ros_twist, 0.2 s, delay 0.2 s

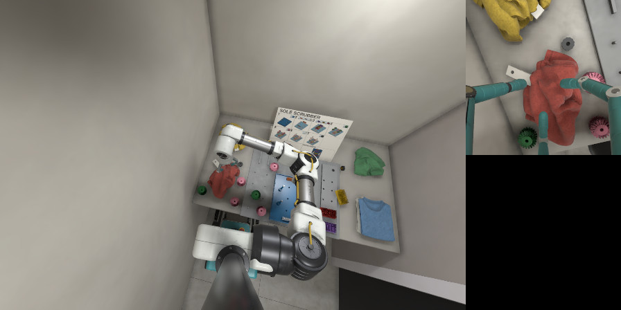R 410 113 926, 11 4 -99, -79 -60 -12, 59, tips 0 -36 199, 31 18 200, -31 18 200. Base. Camera 45 6 1918, 40 7 -92, 16 -99 0

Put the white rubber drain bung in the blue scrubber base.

twist: {linear: {x: 0.028, y: -0.041, z: -0.058}, angular: {x: 0.00, y: 0.11, z: -0.66}}
gripper: {position: 0.059}
thumb: {thumb_x: 0.000, thumb_y: 0.000, thumb_z: 0.000}
index: {index_x: 0.000, index_y: 0.000, index_z: 0.000}
middle: {middle_x: 0.000, middle_y: 0.000, middle_z: 0.000}
cmd_vel: {linear: {x: 0.000, y: 0.000}, angular: {z: 0.00}}
